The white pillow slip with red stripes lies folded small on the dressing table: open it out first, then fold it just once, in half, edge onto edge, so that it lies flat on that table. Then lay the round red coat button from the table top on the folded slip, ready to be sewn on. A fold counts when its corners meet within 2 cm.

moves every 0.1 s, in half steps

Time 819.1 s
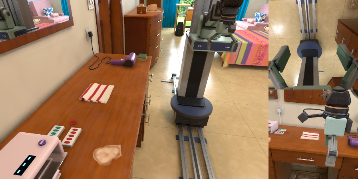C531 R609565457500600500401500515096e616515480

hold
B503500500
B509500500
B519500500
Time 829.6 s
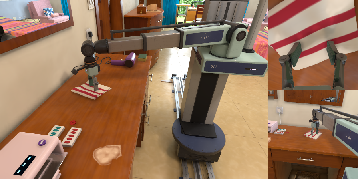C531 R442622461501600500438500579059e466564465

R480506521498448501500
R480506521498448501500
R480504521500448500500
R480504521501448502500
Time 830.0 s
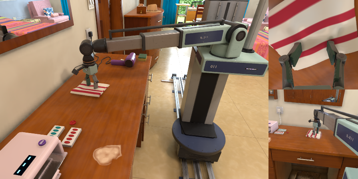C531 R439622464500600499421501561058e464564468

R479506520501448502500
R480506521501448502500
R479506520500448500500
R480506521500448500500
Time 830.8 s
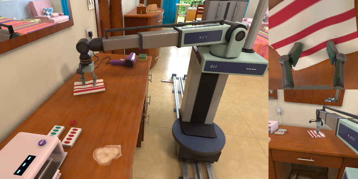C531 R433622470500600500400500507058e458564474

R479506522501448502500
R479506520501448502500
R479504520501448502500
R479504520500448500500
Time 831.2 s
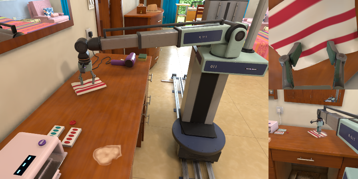C531 R430622473500600500402500480059e455564476

R480506521500448500500
R480506521500448500500
R480506521500448500500
R480504521500448500500
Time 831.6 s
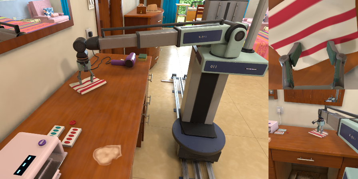C531 R427622476500600500411500454059e452564479

R480506521500448500500
R479506520500448500500
R479506520500450500500
R479506520500450500500
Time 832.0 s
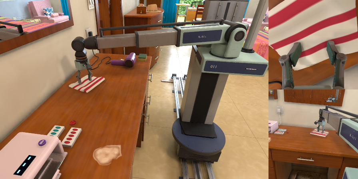C531 R424622479500600500427500431059e449564482

R480506521500450500500
R482506520500454500500
R484506517500462500500
R488506512500474500500
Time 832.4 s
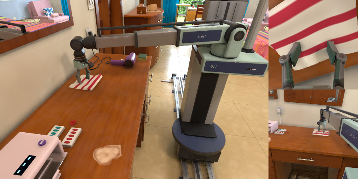C531 R422622482500600500445500416059e447564484

hold
hold
hold
hold
R498484501
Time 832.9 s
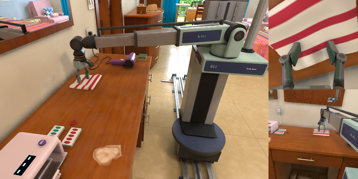C531 R421622483500600500449500414059e446564485

R497464499
R497446495500508500500
R497440488500518500500
R497452483500532500500
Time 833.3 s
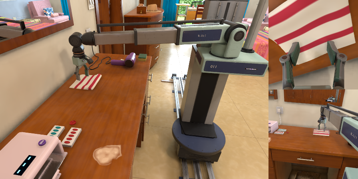C531 R421616482500600500446500416059e446558484

R497468483500542500500
R495482484500548500500
R494486483500550500500
R493490481500550500500
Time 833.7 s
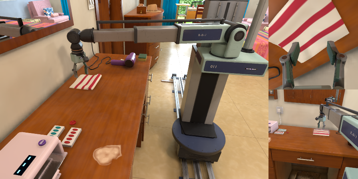C531 R420611480500600500428500431059e445554482

R495490480500550500500
R495490480500550500500
R496490479500550500500
R495490477500550500500
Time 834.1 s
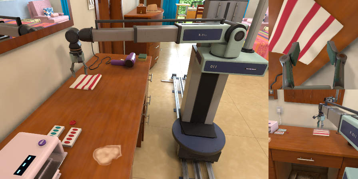C531 R419610476500600500411500453059e444553479

R495492477500550500500
R494492478500550500500
R495492480500550500500
R493490481500550500500
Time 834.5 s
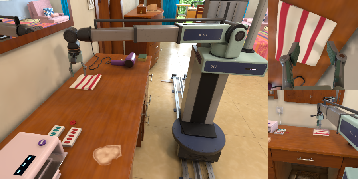C531 R418608473500600500402500479059e443552476

R495490480500548500500
R496490481500544500500
R497492483500540500500
R497494488500530500500
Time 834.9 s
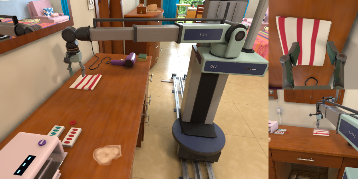C531 R418607470500600500400500505059e443550473

R497496490500522500500
hold
hold
hold
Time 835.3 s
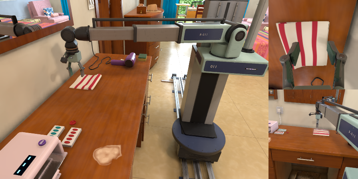C531 R417606469500600500401500514059e442550472

hold
R501520497
R501542495
R500566493
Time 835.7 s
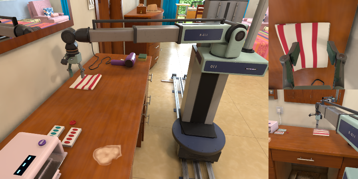C531 R417610468500600500401500514059e442552472

R500578493
R501570495
R501554497
R502532499
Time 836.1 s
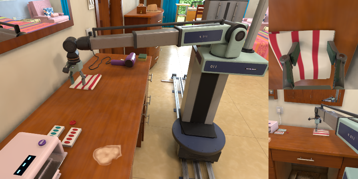C531 R418620467500600500401500514059e442562471

hold
hold
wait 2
R500502500
R500506500
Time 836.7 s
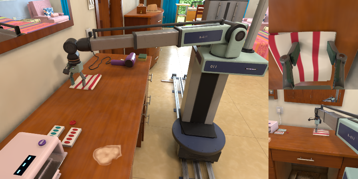C531 R418621467500600500401500514059e443563471

R500508500500500500490
R500510500500498500500
R500512500500498500490
R500514500499500498490
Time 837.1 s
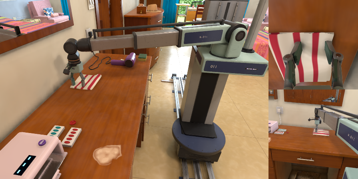C531 R417622467499600500401499514050e443564471

R500512500501500497490
R500510500501500497490
R502512499501500497490
R502512499501500497490
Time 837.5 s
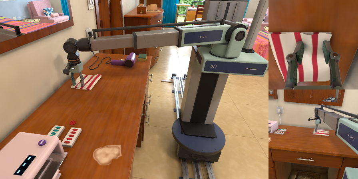C531 R417621467499600500401499514039e442564471

R502510499499500498490
R502512499499500498490
R502512499499500498490
R502512499501500497490
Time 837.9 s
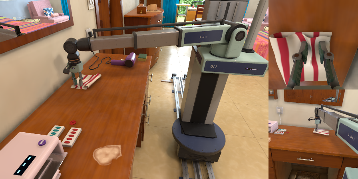C531 R417621467499600500401499514020e442563471

R502510499501500497490
R500510500501498497493
R500510500499498498493
hold
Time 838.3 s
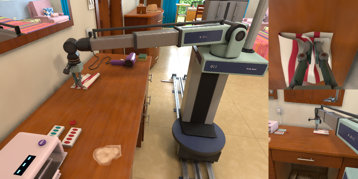C531 R418621468500600500401500513007e442563471

hold
hold
R503502498501500506500
R508492498503500512500
R516478495505500523500
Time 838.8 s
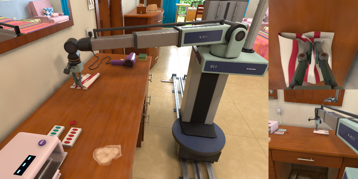C531 R418621467497600500401497513006e444563471

R521464496505500532500
R524456497506500534495
R522458498505500532500
R517468497503500524500
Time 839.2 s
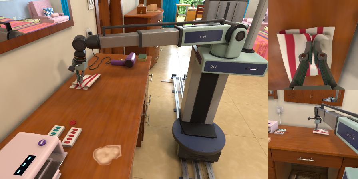C531 R421615467481598503403481513002e457559469

R511480498503500517500
R506488499
hold
hold
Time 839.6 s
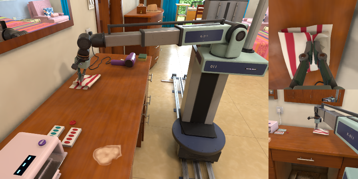C531 R423613467474597504404474512002e462557469

R500500500
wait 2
R509496499501500509500
R520490498501500518500
R536482494504500530500
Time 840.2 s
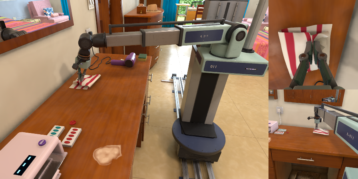C531 R424612467471596504405471512002e465557468

R549474492505500539500
R558472491507500547500
R564472489508500549500
R573476489508500551500
